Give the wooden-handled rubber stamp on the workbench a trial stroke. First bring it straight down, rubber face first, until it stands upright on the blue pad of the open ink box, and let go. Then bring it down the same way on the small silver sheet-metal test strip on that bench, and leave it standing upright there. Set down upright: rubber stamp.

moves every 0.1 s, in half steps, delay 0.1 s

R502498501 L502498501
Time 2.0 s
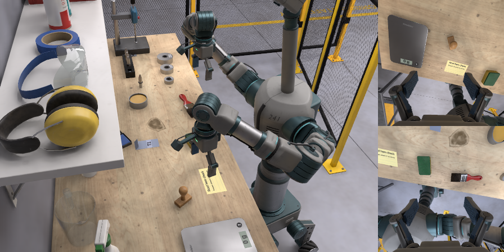C540 R517691557500600500455500589096e511675627 L515705446500600500455500589096e585686431

B500500504
B500500516
B500500531
R505496498 B500500545
B500500556
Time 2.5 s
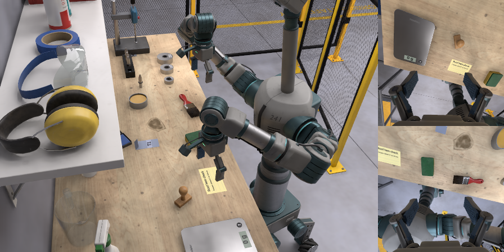C540 R516692547500600500445500584096e505675618 L527705436500600500445500584096e596687429

B500500564
B500500568
B500500569
B500500565
L503496503 B500500556
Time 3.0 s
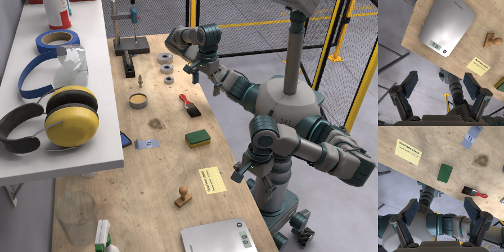C540 R522691523500600500426500567096e492675589 L560705418500600500426500567096e628687429

B500500546
B500500533
B500500517
hold
hold
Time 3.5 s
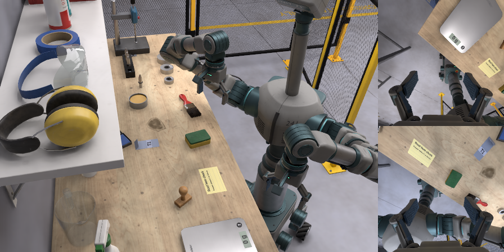C540 R525691515500600500421500561096e489675576 L571705414500600500421500561096e641687431

hold
hold
hold
hold
R501500498
R498502493
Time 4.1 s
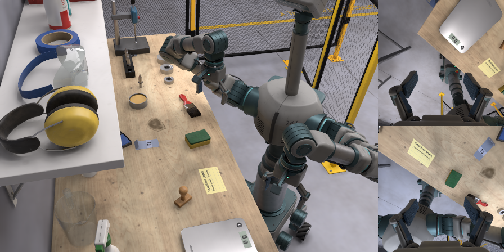C540 R524691516500600500421500561096e489676576 L571705414500600500421500561096e641686431

R496504483
R492508476500502500496
R489512468
R484516462500502500493
R483518455499504502500e499506470
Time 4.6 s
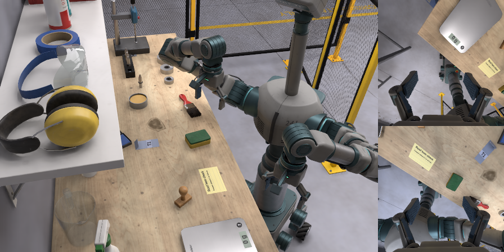C540 R521695508501600500422500562088e488677571 L571705414500600500421500561096e641686431

R481522448e505498470
R477526442498502499497
R474528437498504499493e502506460
R473532434499504502500e512494462
R475532431499504502497
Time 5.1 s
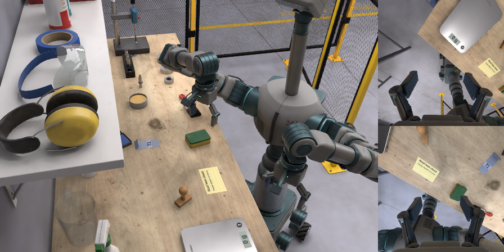C540 R515702493501600501424500564082e490677561 L571705414500600500421500561096e641686431

R475534431497504501500e506508449
R475540431497504501496
R474542433497504501500
R473542434497504501500
R476540440497504501497
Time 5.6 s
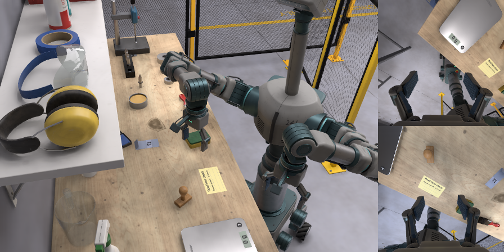C540 R507715471501600501426500568073e492681547 L571705414500600500421500561096e641686431

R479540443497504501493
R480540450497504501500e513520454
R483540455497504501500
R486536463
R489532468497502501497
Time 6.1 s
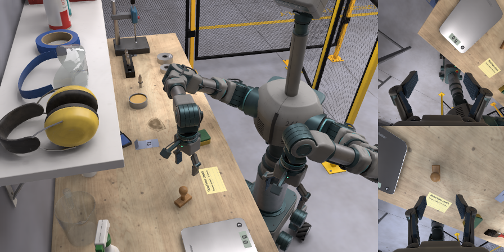C540 R501726457500600500429500570066e494686536 L571705414500600500421500561096e641687431

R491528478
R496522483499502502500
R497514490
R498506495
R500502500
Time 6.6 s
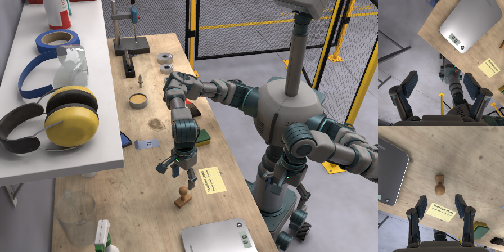C540 R500732452500600501430499571063e495689532 L571705414500600500421500561096e641687431

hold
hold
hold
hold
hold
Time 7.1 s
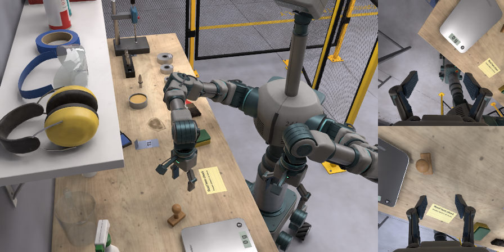C540 R500733452500600500430500571063e495690532 L571705414500600500421500561096e641687431

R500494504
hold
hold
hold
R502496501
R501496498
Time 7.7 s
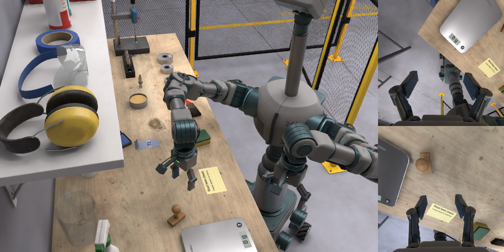C540 R500732452500600500430500571063e495689532 L571705414500600500421500561096e641687431

R498496493
R494496487
R494496481
R494496476
R493494474
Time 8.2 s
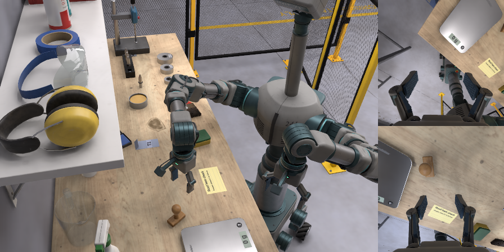C540 R498732447500600501430500571063e498691526 L571705414500600500421500561096e641687431

R492494469
R491496467
R490500464
R490502464
R491508467
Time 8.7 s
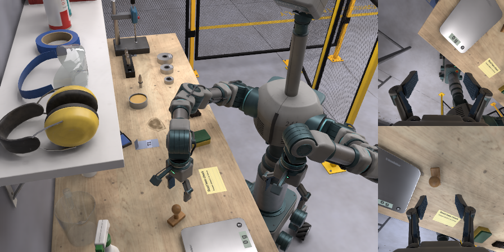C540 R496731438500600501430500571063e509695514 L571705414500600500421500561096e641687431

R494518476
R497528486
R497532497
R499534504
R500530506498500499500
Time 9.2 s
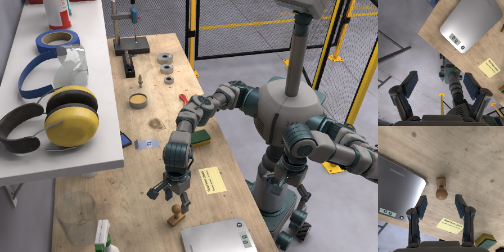C540 R495740432500600501430499571063e512700510 L571705414500600500421500561096e641687431

R500526504
R500522504
R500516504
R502510505
R502506507
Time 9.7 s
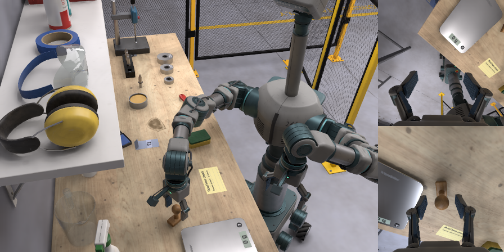C540 R494745432500600500430500571063e509702511 L571705414500600500421500561096e641687431

hold
hold
hold
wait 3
R502498507
hold
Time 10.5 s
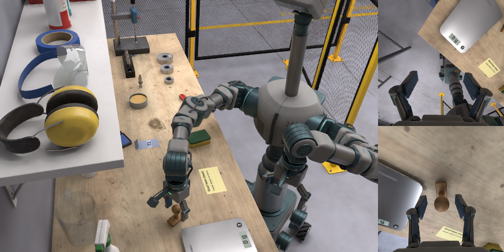C540 R495746432500600500430500571063e508702511 L571705414500600500421500561096e641687431

hold
hold
R500496504500498500487
hold
R500498506
hold
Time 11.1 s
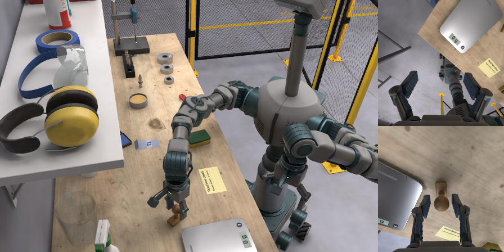C540 R494746432500600500429500570050e508702511 L571705414500600500421500561096e641687431

R500498506500502500491
hold
R502498507
hold
R500496506498500499493
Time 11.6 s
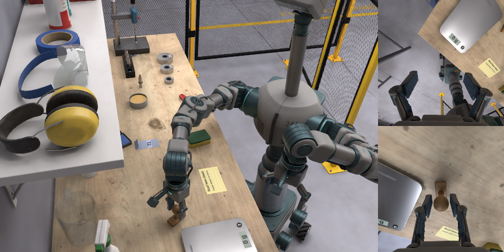C540 R494746432500600500430500571041e508702512 L571705414500600500421500561096e641687431

hold
hold
hold
R500498504500498500493
hold
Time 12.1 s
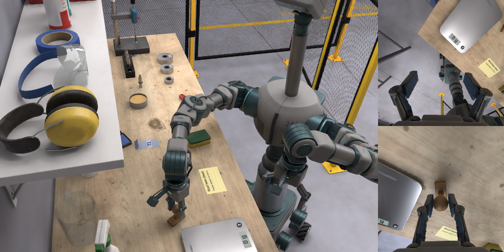C540 R494746432500600500429500570030e507702512 L571705414500600500421500561096e641687431

hold
hold
R502498505499502502490
hold
R500498504500500500500
hold
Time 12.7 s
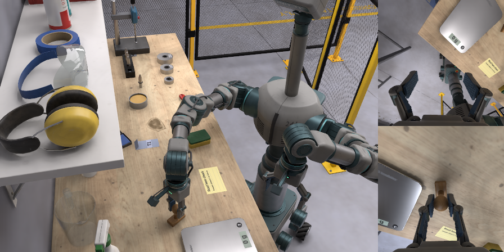C540 R494746432500600500429500571029e507702512 L571705414500600500421500561096e641687431

hold
hold
R500496506
R500492506
R500486504
R502480505
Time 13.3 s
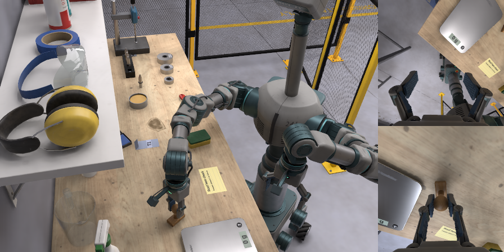C540 R494745432500600500429500571029e508702512 L571705414500600500421500561096e641687431

R500476506
R499470508
R497466514
R493464519
R486464527
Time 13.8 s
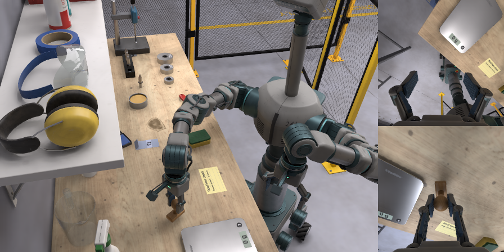C540 R493738434500600500429500571029e509698512 L571705414500600500421500561096e641687431

R481468533
R476472542e478482526
R473476550500502500500
R469478555
R464484557501502498500
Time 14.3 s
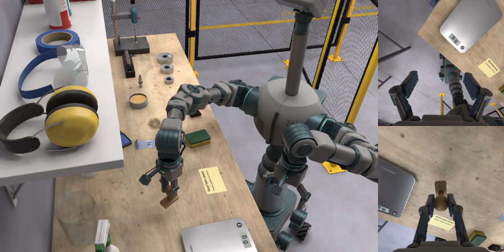C540 R487730443499600499430500571029e500692523 L571705414500600500421500561096e641686431

R461486558
R460486562501502498500
R460484566500504500500
R460488568
R457492569502502501500e475498550
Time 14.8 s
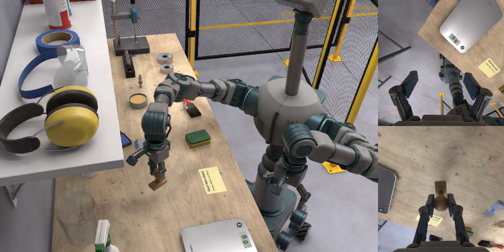C540 R475727461500600499432500573029e489691539 L571705414500600500421500561096e641686431

R455492569
R455492569501504498500
R454490570
R454492570500502500500
R455494569502502501500
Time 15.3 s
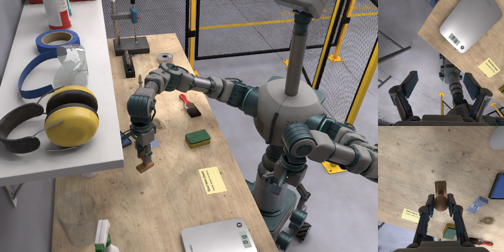C540 R461726480500600499433501575029e482691556 L571705414500600500421500561096e641686431

R458494567502504501500
R458494567e490504543
R458496567500502500500
R459496564500502500500
R460500562502502501500
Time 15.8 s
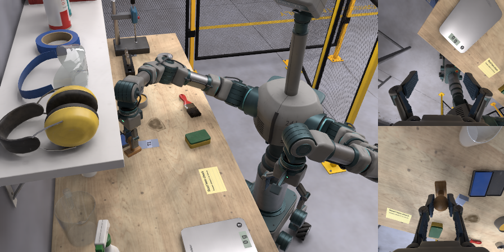C540 R450725496500600499435501576029e479693570 L571705414500600500421500561096e641686431

R460500560502502501500
R464498557
R466498556500504500500
R470502553
R471504549
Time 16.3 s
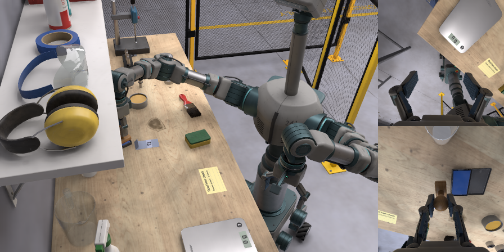C540 R439726512501600499437501578029e477697580 L570705414500600500421500561096e641686431

R473506543501502503500e500504517
R476508540
R480510535
R483514528500500500500
R489520517
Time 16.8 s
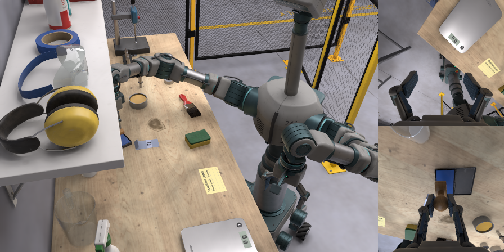C540 R431730523500600500438500578029e477700586 L570705414500600500421500561096e641687431

R496522511
R502518505
R504514501
R504508501
R504502501
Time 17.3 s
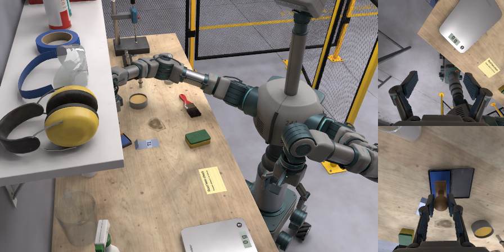C540 R429736525500600500438500578029e476702588 L570705414500600500421500561096e641687431

hold
hold
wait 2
R503496497
R504496495
hold
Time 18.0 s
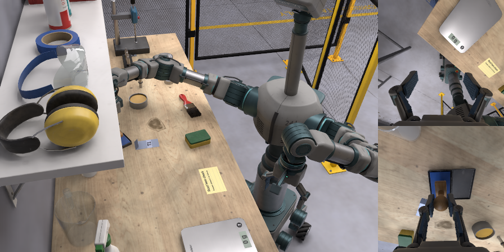C540 R429736525500600500438500578029e476702588 L570705414500600500421500561096e641687431

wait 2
R504498501
R504502501
R504506501
R504508501
R504508500
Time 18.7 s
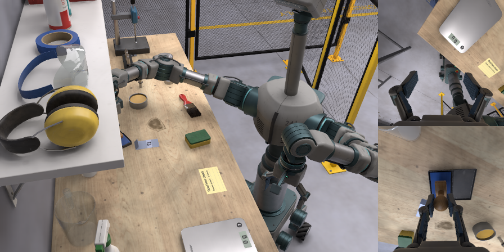C540 R429738525500600500438500578029e476703588 L570705414500600500421500561096e641687431

R504506500
R504506501
R504508501
R502506501
R502504501
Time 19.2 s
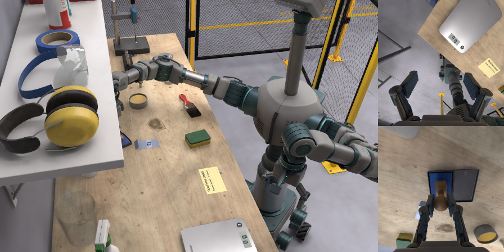C540 R430741525500600500438500578029e475705589 L570705414500600500421500561096e641687431

R504502501
hold
R504498501
R504500500
hold
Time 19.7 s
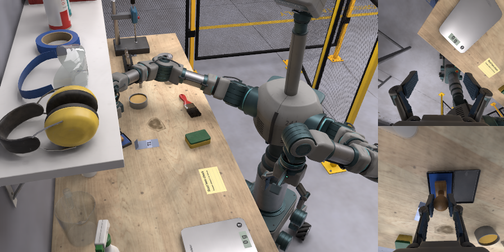C540 R430742525500600500438500578029e475705589 L570705414500600500421500561096e641687431

R502496501
R502496501
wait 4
R504496500
R504498500
hold
hold
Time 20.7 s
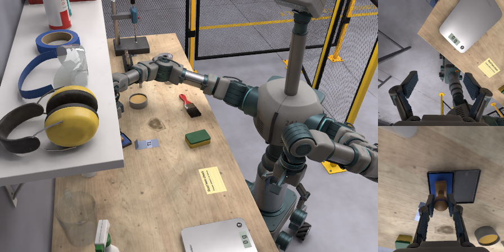C540 R430742525500600500438500578029e475705589 L571705414500600500421500561096e641687431

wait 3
R502498501500500500514
R502498501500500500503
R504498501500500500514
hold
hold
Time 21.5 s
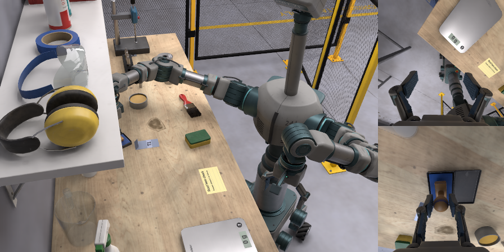C540 R430743525500600500438500578044e475705589 L570705414500600500421500561096e641687431

hold
R503496499500500500525
hold
hold
hold
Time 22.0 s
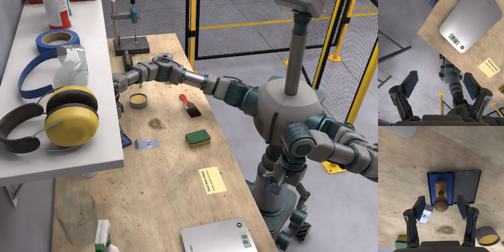C540 R430743525501600500438500578070e475705589 L570705414500600500421500561096e641687431

hold
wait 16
R504496501499500502482
hold
R504496501500500500500
hold
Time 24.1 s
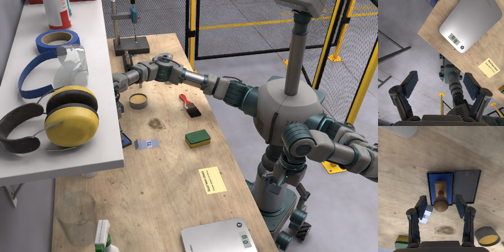C540 R430743525500600500438500578052e475705589 L570705414500600500421500561096e641687431

R503496499500500500488
hold
R504496501
hold
R504496501500500500493
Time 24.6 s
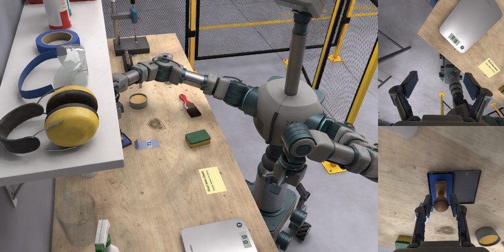C540 R430743525500600500438500578040e475705589 L570705414500600500421500561096e641687431

hold
hold
hold
R502496501500500500494
hold
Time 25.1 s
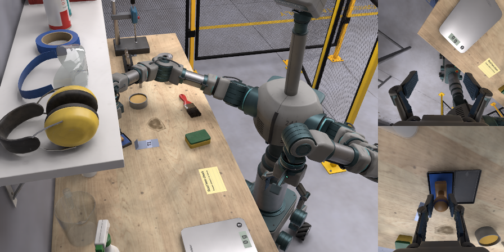C540 R430743525500600500438501578030e475705589 L570705414500600500421500561096e641687431

hold
hold
R504496501499500502490
R504496501500500500490
hold
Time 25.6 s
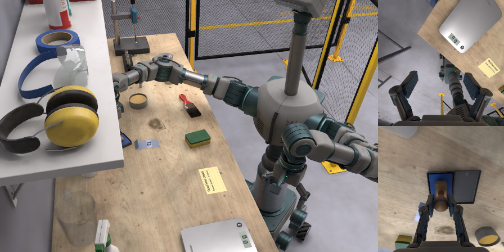C540 R430743525501600500438501578029e475705589 L571705414500600500421500561096e641687431

hold
R504496500
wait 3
R504494501
R504490501
R502484501
R504478501
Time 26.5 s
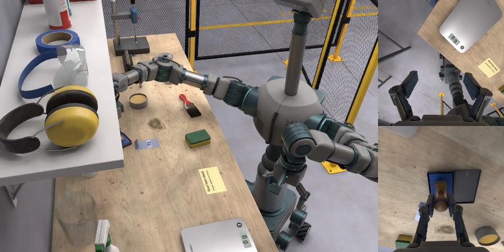C540 R430741525501600500438501578028e475705589 L570705414500600500421500561096e641687431

R506472500
R506468500
R513466500501504503500
R521466501501508503500
R532470501500512500500
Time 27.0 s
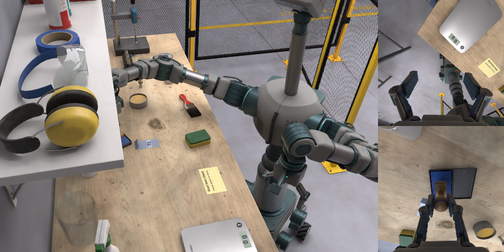C540 R432734525499600500440500580028e476702589 L570705414500600500421500561096e641687431

R539474504501516498500
R545480504500518500500
R550484504500518500500
R552488504501518498500
R552490503501518498500
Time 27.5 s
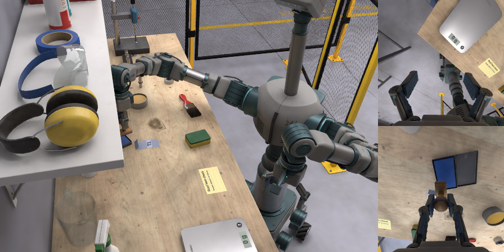C540 R444730526499600500454499589028e477702594 L571705414500600500421500561096e641687431

R552494503500518500500
R552496504500516500500e503498514
R552498504499516497500
R548502503499516497500
R542510503501516498500
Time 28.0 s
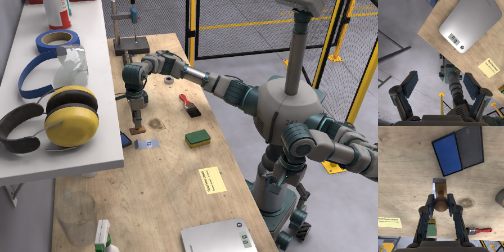C540 R456730527499600500468500595028e478703599 L571705414500600500421500561096e641686431

R535514503501514498500
R525518501500510500500
R515520501
R507520503
R504516501
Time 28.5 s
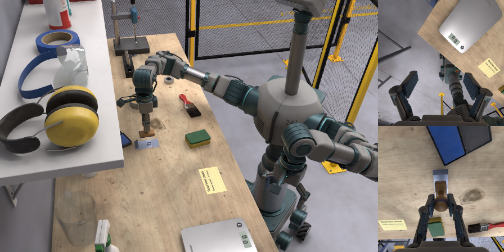C540 R462736527499600500477500597028e478706602 L571705414500600500421500561096e641686431

R504508500
R504504501
hold
hold
hold
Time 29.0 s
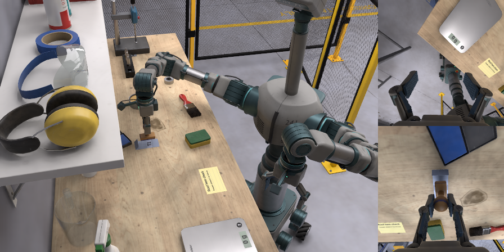C540 R462738527499600500477500597028e478707602 L570705414500600500421500561096e641686431

R504498500500502500500
R504502500
R504506500499500497500
R506508500
R506508500
R504506501
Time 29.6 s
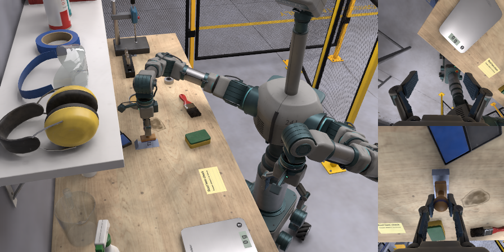C540 R463741527501600500477500597028e478708603 L570705414500600500421500561096e641686431

R502506501
R502508501
R504508501
R504506501
R504504500
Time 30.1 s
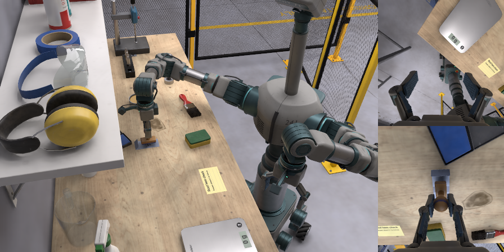C540 R463744527501600500477500597028e478709604 L570705414500600500421500561096e641686431

R503504499
hold
R502498501
R504498501
hold
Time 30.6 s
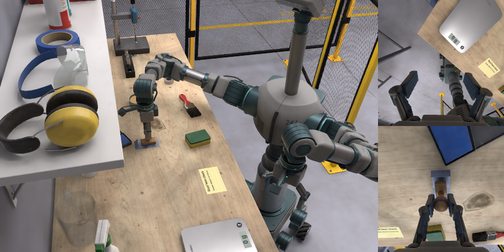C540 R463745527501600500477500597028e478710604 L570705414500600500421500561096e641686431

R504498501
R502498501
R502498501
R504498501
R504500501
